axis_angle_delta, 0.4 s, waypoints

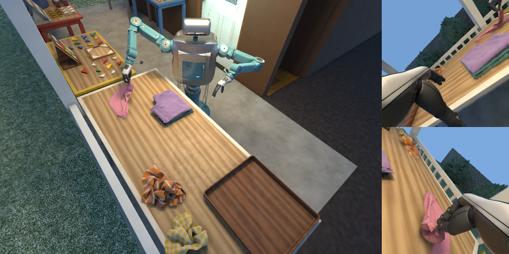R 390 -520 941, 16 -5 -99, 94 -31 17, 0, tips 15 40 125, 23 46 124, 5 49 125. L 478 210 968, 23 -19 -95, -73 62 -30, 96, tips 16 12 123, 21 -106 124, 4 -106 125. Base. Camera 1666 47 1970, -64 -2 -77, -7 100 4

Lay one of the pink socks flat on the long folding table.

right position: -4.7 4.2 -3.8; rotation: 0.17 0.39 -0.90 15.3; thumb: 0.2 2.2 -0.9; index: -0.5 -1.2 -0.6; middle: 0.0 -0.6 -0.3
left position: 0.0 0.0 0.0; thumb: 0.0 0.0 0.0; index: 0.0 0.0 0.0; middle: 0.0 0.0 0.0
